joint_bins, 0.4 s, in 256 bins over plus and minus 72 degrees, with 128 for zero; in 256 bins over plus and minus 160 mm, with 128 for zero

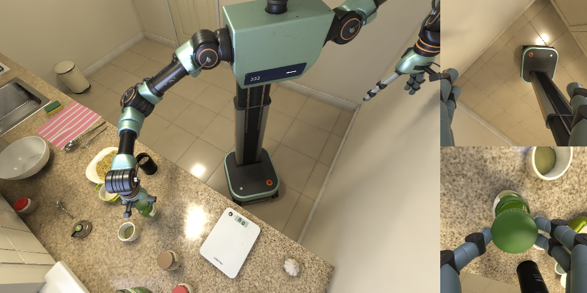R joints 2 64 87 -124 93 -83, 410 -601 1050, -5 -14 -99, -16 -98 15, 47, tips 0 -33 145, 12 33 147, -12 32 146. L joints 14 125 137 -55 76 -51, 315 325 1319, 0 0 -100, 0 -100 0, 126, tips 0 75 145, 12 -74 147, -12 -74 147. Torso joints 881. Camera 712 -279 1815, -54 4 -84, 18 98 -8

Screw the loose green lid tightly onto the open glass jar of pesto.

130 121 126 118 129 126 65 128 128 128 128 128 128 128 128 128 128 128 128 128 128 128 255 128 128 128 128 128 128 128 128 128 128
